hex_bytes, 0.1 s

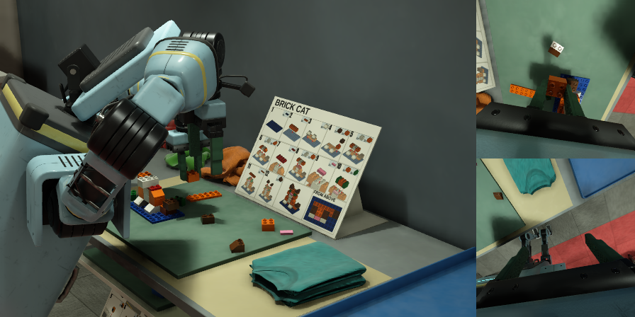R -70 473 1436, 0 100 0, 38 0 -92, 110. L -133 684 1948, 1 100 0, -86 1 -51, 31. Base. Camera 1613, 0 31 95, 100 1 0

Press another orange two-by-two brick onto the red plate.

80080080080080080000071B8E28047FC8057E9FEF800800800
